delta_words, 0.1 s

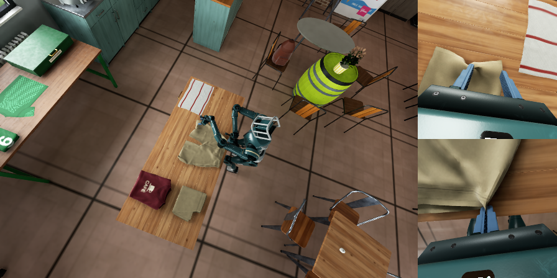R 525 1911 705, -10 99 4, 21 -2 98, 3. L 172 1828 893, -49 85 19, 37 0 93, 59. Base. Camera 2724, 14 93 35, 99 -15 0

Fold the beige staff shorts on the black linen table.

R tipaway 0 close 1 L left 5 down 25 away 16 tipaway 1 tipleft 2 B500500500
